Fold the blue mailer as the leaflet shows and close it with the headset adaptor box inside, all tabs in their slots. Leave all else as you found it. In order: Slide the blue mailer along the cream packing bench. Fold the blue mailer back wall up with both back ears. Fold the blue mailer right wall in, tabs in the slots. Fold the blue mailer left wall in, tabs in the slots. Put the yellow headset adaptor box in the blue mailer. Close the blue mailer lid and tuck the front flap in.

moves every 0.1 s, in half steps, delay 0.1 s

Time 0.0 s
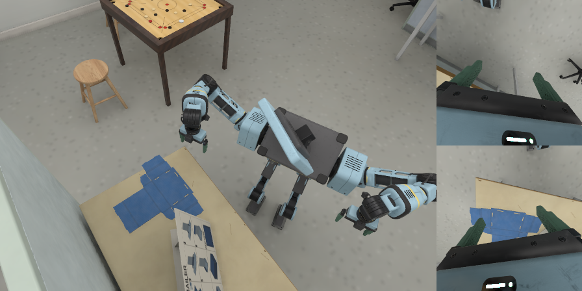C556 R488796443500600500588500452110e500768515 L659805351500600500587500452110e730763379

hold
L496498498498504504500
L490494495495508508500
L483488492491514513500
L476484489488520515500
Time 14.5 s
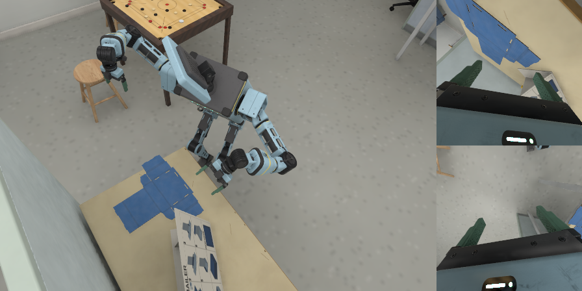C556 R380796537500600500588500452110e392768609 L500823408429564471563540433110e604827440

L460514519492506488500e469474482
L464516518492506488500e470476483
L466512517492506488500e471472485
L471516514491504486500e473474487
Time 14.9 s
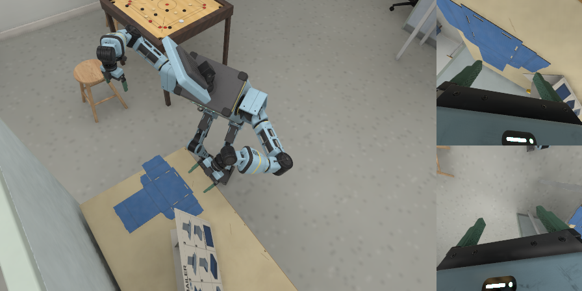C556 R380795537500600500588500452110e392768609 L491827412434569471563530428110e597822436

L475512513490504488500e474472488
L479512511491504489500e477474491
L480512510494502490500e480474491
L484510508492502491500e481474493
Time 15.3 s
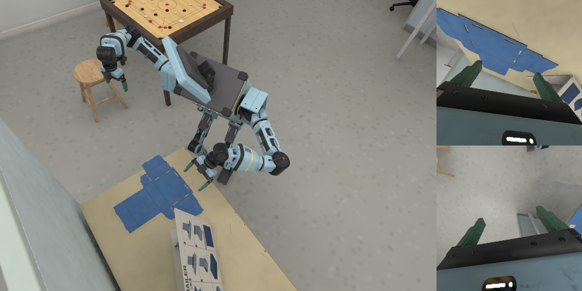C556 R380796537500600500588500452110e392768609 L486830415439573468563519425110e591816434

L485508507491502489500e481476493
L489508505492502491500e482478495
L492508503493502493500
L495506503493502493500e489480498
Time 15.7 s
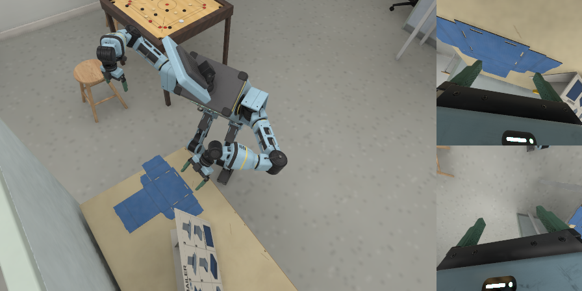C556 R380796537500600500588500452110e392768609 L482832416444575465563510423110e587811432

L495504503493500493500
L496504500494500494500e492482498
L496506500497500495500
L497502499497500495500
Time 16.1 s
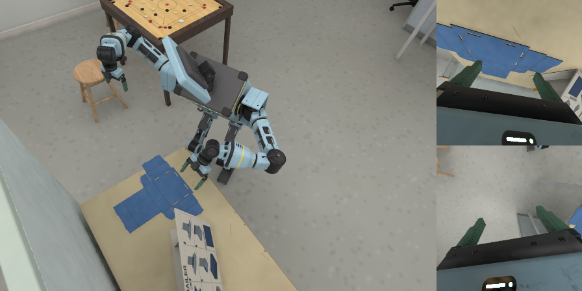C556 R380796538500600500588500452110e392768609 L481833416448576461563503422110e585807432

L498502501e497490499
L500502500499500498500
hold
hold
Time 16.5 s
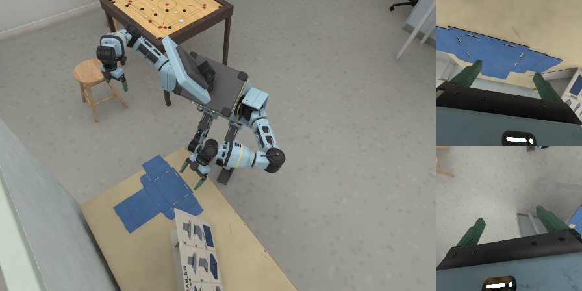C556 R380796537500600500588500452110e392768609 L481833416450577460563500422110e584805432

L497502499500500500488
L493510497
L491522494500500500474
L486532490
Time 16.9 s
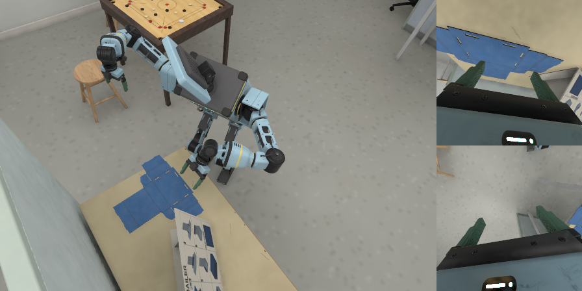C556 R381796537500600500588500452110e392768609 L480834416450577460563500422098e583806431

L483538487498500501476
L484542489
L486542490500500500485
L488532489
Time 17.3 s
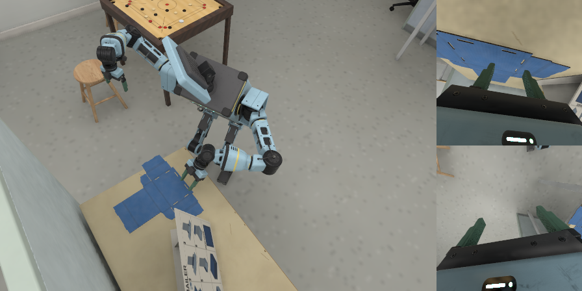C556 R380796537500600500588500452110e392768609 L477842414450576459563500422060e581810431

L492522491
L497512495
hold
hold
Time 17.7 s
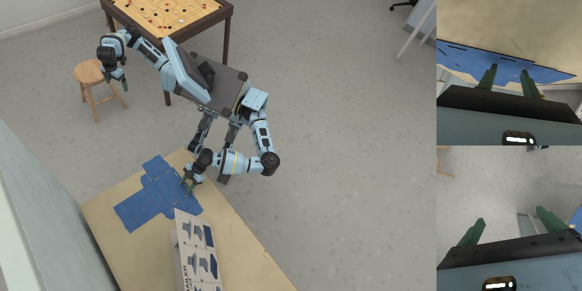C556 R380796537500600500588500452110e392768609 L475847412450577460563500422050e580813431

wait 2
L501502502
L501504502
L498506501
L498506501
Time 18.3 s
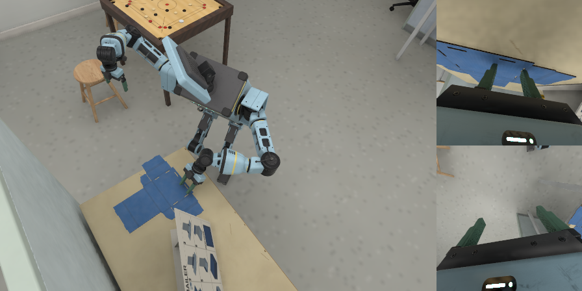C556 R381796537500600500588500452110e392768609 L475848412450576460563500422050e580813431

L500508500
L502508499
L500506500
L500506500
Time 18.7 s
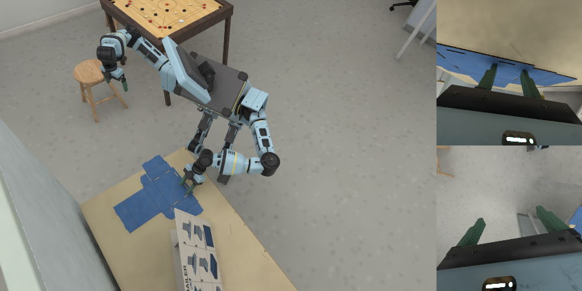C556 R381796538500600500588500452110e392768609 L475849412450576459563500422050e580813431

L500508500
L500500500
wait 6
L500502500
L500504500
hold
L501506502
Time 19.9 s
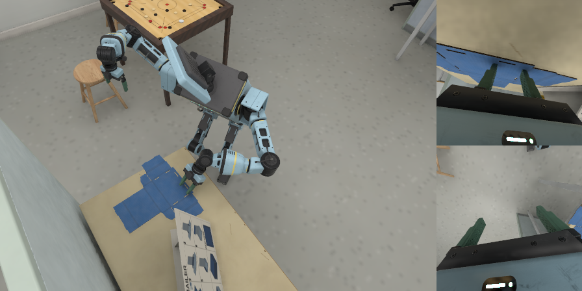C556 R381796538500600500588500452110e392768609 L475849412450576459563500422050e580814431

L500506507
L500506514
L500504522
L500506526
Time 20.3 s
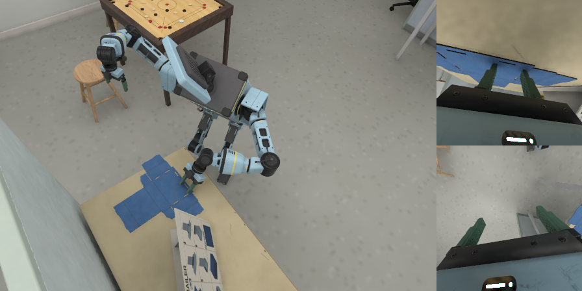C556 R381796537500600500588500452110e392768609 L475849414450576459563500422050e580814431

L500506526
L500504526
L498504527
L499504529
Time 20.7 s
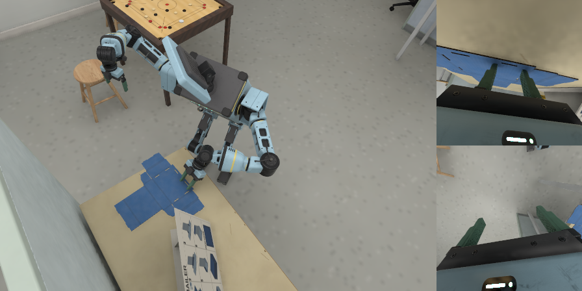C556 R381796537500600500588500452110e392768609 L475849419450576459563500423050e579814431

L500504526
L500502526
L500504526
L500504526
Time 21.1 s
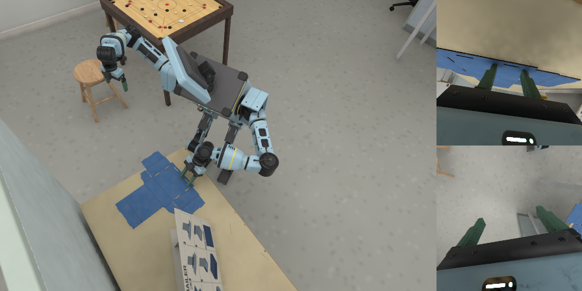C556 R381796537500600500588500452110e392768609 L475849424450576459563500422050e578814430

L500504526
L500504526
L500504526
L500504526
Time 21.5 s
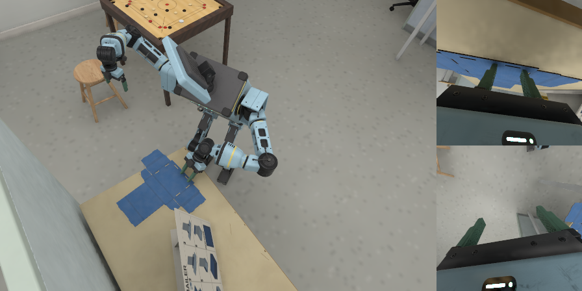C556 R381796537500600500588500452110e392768609 L475849429450576459563500422050e577814430

L498504527
L499504524
L498504520
L500502514
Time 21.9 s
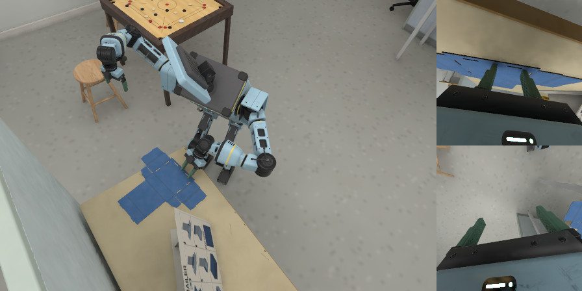C556 R380796537500600500588500452110e392768609 L475849435450576459563500422050e575814430

hold
hold
hold
L500502500500498500500
L501500497500496500500
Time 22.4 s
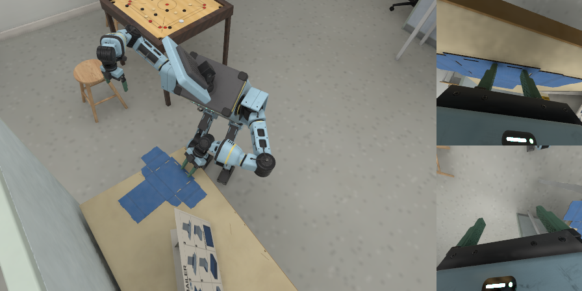C556 R381796537500600500588500452110e392768609 L475849436450576459563500422050e574814430

L500498496502492499500
L500496496502490499500
L500494496500490500500
L500494493499490498500
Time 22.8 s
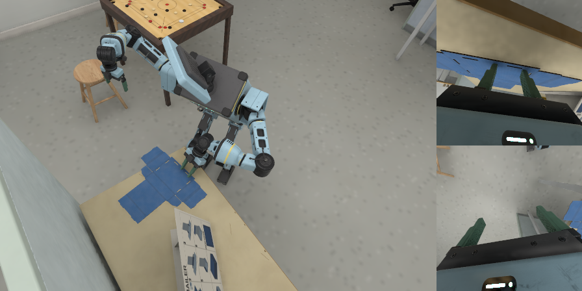C556 R380796537500600500588500452110e392768609 L475849435452577457567500426050e573814430

L499496487500492500500
L496498479500496500500
L497500473
L498500475
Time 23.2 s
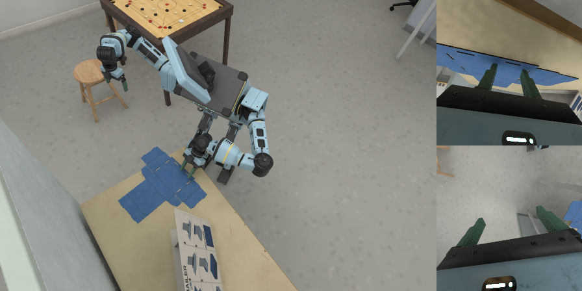C556 R380796537500600500588500452110e392768609 L475848433455577455571500429050e571813430

L499506484
L498510494
L499510498
L500504500
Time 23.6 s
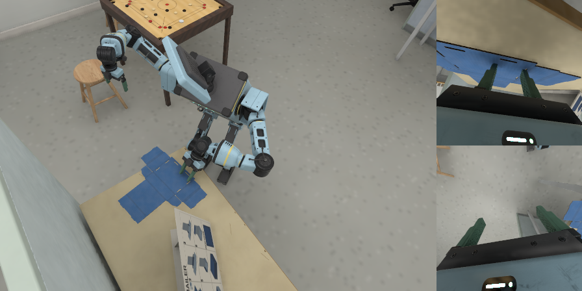C556 R381796537500600500588500452110e392768609 L475849429455577455571500429050e572814430

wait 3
L500508500
hold
L500510500
hold
hold
L499510503502502499500
L498510504502504499500
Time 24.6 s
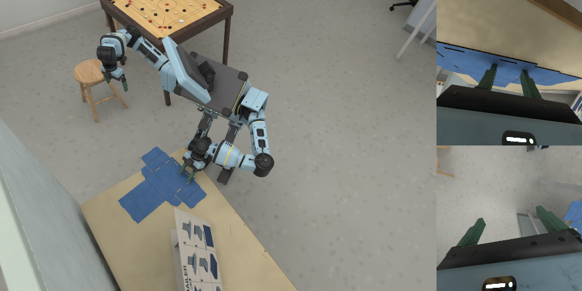C556 R381796538500600500588500452110e392768609 L475849429454576454571500429050e573814430

L494512509502508499500
L491510513502512499500
L489510516503514498500
L489510516503516498500
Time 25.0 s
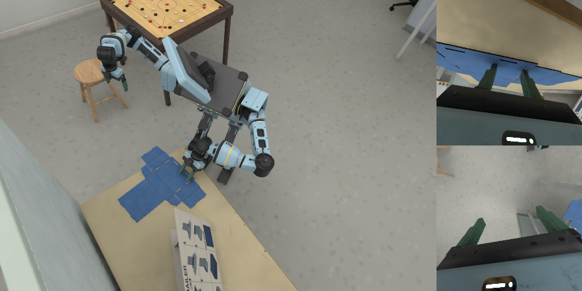C556 R381796537500600500588500452110e392768609 L474849430452576456568500426050e573815430

L489510516502514499500
L491510513502510499500
L494510509502508499500
hold
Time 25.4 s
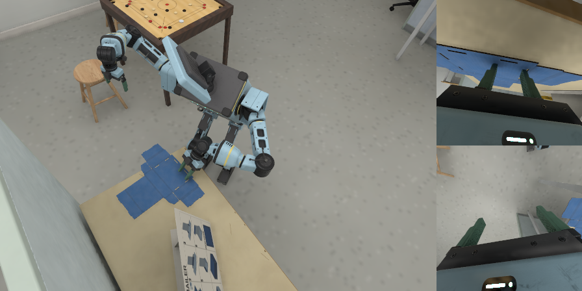C556 R381796538500600500588500452110e392768609 L472849432449576460561500421049e573815430

hold
L498510504
L497510507
L494510509
L491510513502502496500
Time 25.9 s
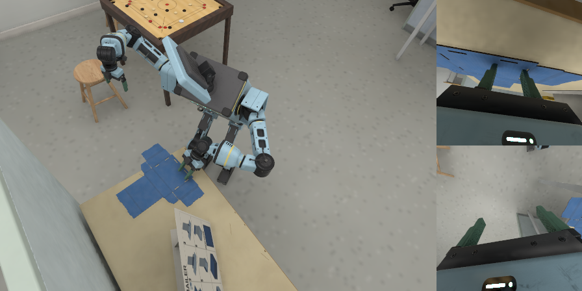C556 R381796538500600500588500452110e392768609 L472849433448576461560500420049e573815430

L490510514
L490510514
L491510513
L493510511
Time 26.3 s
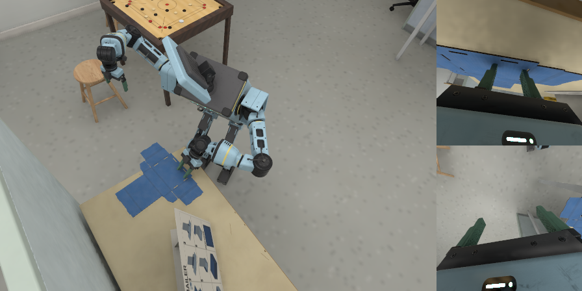C556 R381796538500600500588500452110e392768609 L470849435449577461560500420049e571815430

L495510510
hold
hold
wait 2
R497502499499500498500
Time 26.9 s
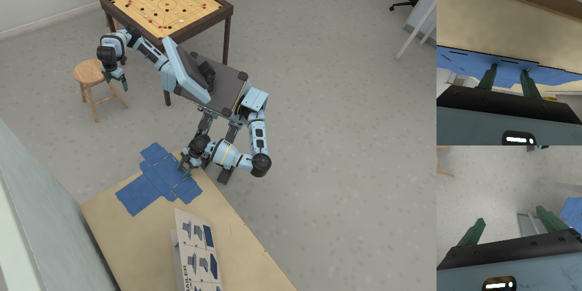C556 R381796538500600500588500452110e392768609 L470849436449576461560500420049e569815430

R493506500497502495500
R487508501494502490500
R482512502490502488500
R479516501488504484500
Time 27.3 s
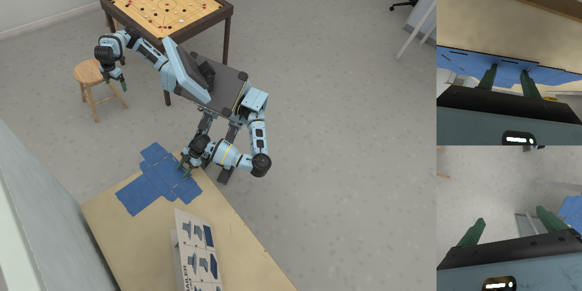C556 R379797538505600496587494451110e391771609 L470849436449577461560500420049e569815430

R477522501487504480500e483542511
R474526500485504476500
R472532497481504474500e479560508 L498510504
R471540492479504471500
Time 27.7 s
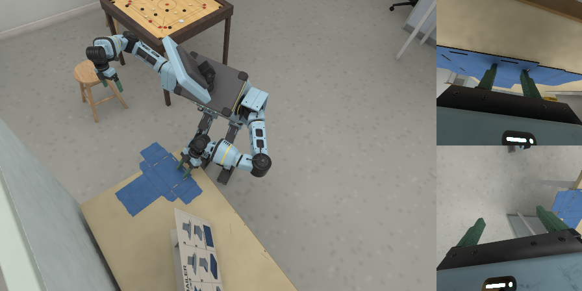C556 R374802538520597485583475450110e387780611 L470849436449577461560500420049e569814430

R471544488480504468500
R471550480479502466500e477576491
R474554474477500465500 L498508504
R479560466477500465500
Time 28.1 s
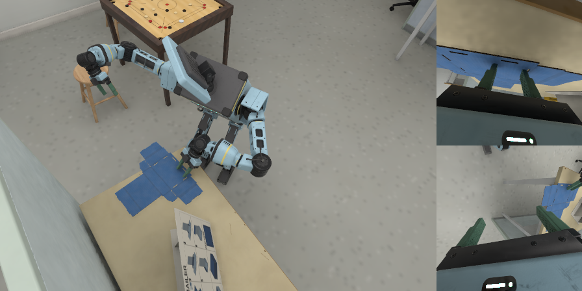C556 R368811535542585469573448455110e382796611 L470849436449577461560500420049e569815430

R482564457479498463500
R490568447478496462500
R498566437479494463500e489578450
R507568429481494462500
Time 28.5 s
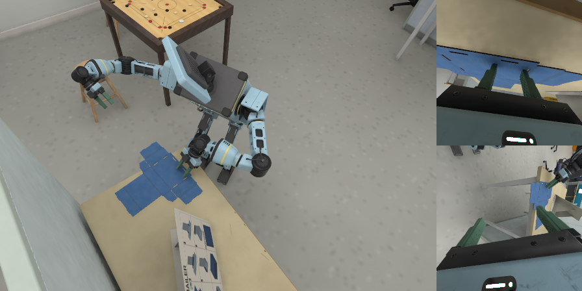C556 R365825525564564458555423467110e377816603 L470849436449577461560500420049e569815430

R516562421482492464500e495576432
R525562413483490466500
R534554408485488469500e504562417 L499510503
R544548406486488471500
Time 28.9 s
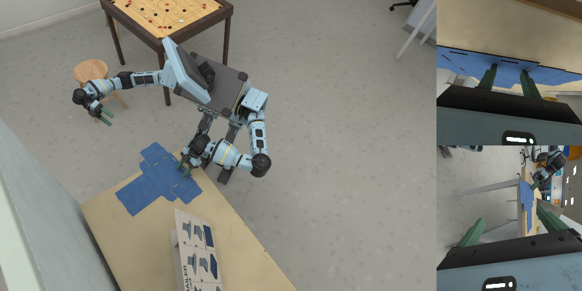C556 R369839507581539456534408482110e376833588 L470849436449577461560500420049e569815429

R551542406488486474500e515546415
R559538406491486475500
R563528408492486479500e519530414
R566524413493486481500
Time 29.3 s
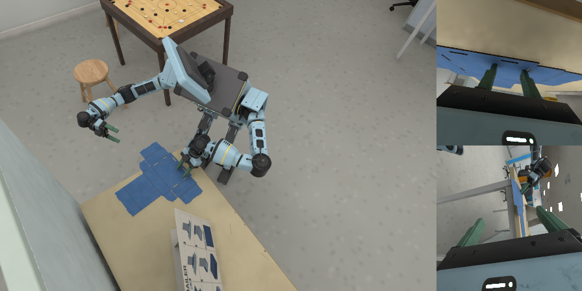C556 R381847487591518464516402492110e379844568 L470849436449577461560500420049e569815430

R566516420495486484500e524516423
R565514428496486486500
R561508435495488489500e524506437
R559506444497490492500
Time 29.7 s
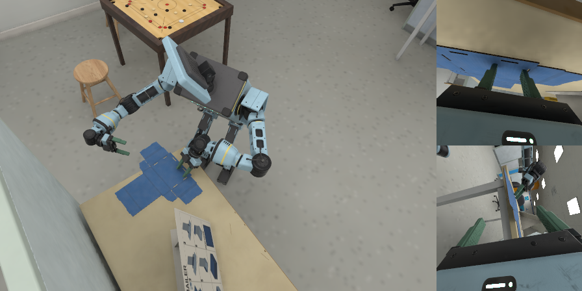C556 R395850470596506474505400497110e384848551 L470849436449577461560500420049e569815430

R551502453497492495500
R545502462497492495500e518498460
R534502471500492496500
R525500479
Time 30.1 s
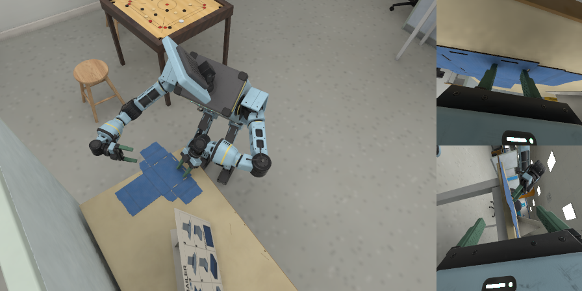C556 R406851461598501480501400500110e389848540 L470849436449577461560500420049e569815430

R516502488499498498500
R506500494
R501500497
hold
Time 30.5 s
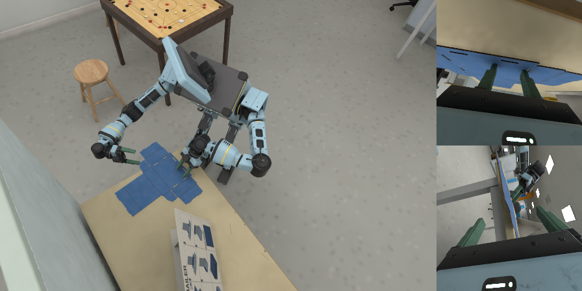C556 R409851459598500482500400500110e391848537 L470849436449577461560500420049e569815430

hold
R504500495500500500491
R508500490500500500476
R512500485
R514500481500500500484
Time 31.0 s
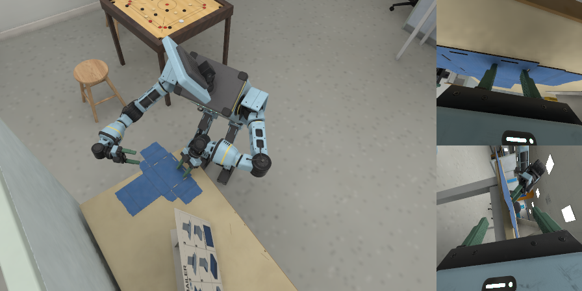C556 R410851458598500482500400500087e391848536 L470849436449577461560500420049e569815430

R516502480
R516502480500500500485
R516502480
R516502480501500502484
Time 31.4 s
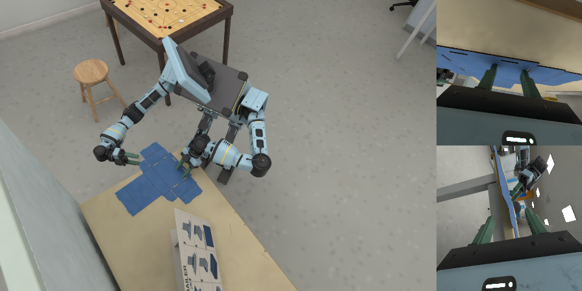C556 R413851454598500482500400500058e393848533 L470849436449577461560500420049e569815430

R515502483
R515500483502500499484
R514500481
R514500481500500500492
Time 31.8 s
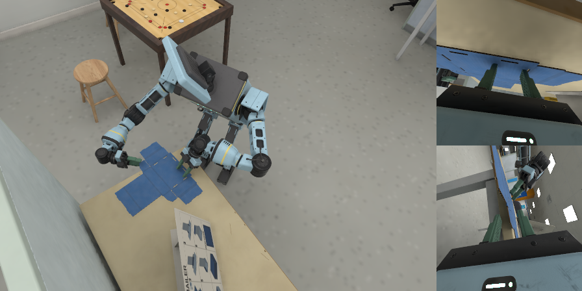C556 R416851450598500482500400500028e395848530 L470849436449577461560500420049e569815430

R512500485
R507500489
hold
hold
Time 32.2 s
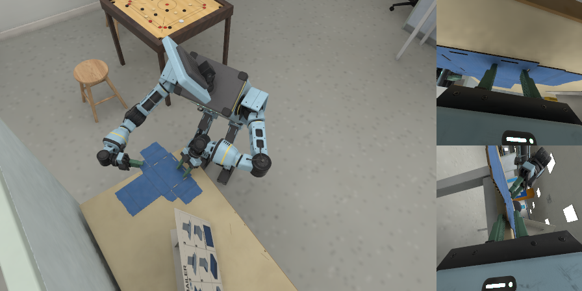C556 R419851447598500482500400500020e397847527 L470849436449576461560500420049e569815430

R500502500
R500502500500500500480
hold
hold
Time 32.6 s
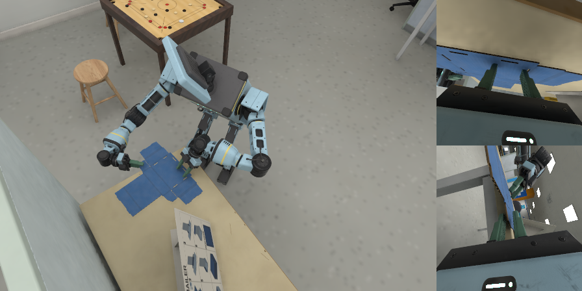C556 R419851447598500482500400500009e397847527 L470849436449577461560500420049e569815430

hold
hold
hold
R500498500496500505500
R500498500491500508500
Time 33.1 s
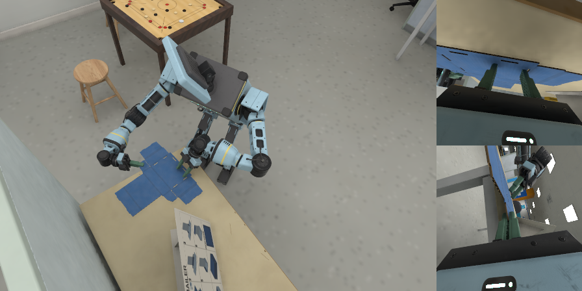C556 R419851447598501482501400500002e397847527 L470849436449577461560500420049e569815430

R500498500489500512500
R500496500486500516500e485490510 L498508501
R500496500482500521500
R501496502477500524500 L498510501
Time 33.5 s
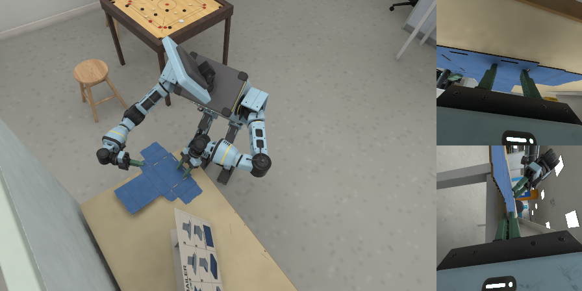C556 R419850447598509482511401509002e395846528 L469849436449577461560500420049e569815430

R501496502476500525500
R503496501477500524500 L498508501
R503496501477498524500
R503496501477498524500 L498510501
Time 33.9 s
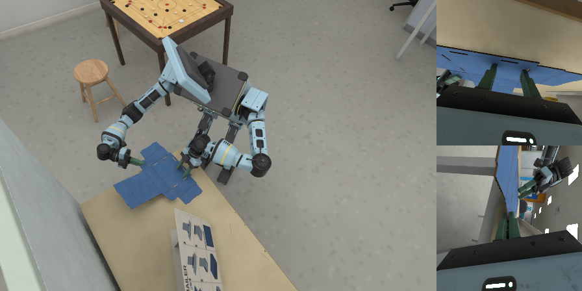C556 R419849447595523479528407525002e392845531 L469849436449577462560500420049e569815430

R503496501477500524500
R503496501477500527500
R503496501477500527500
R503498501477500524500
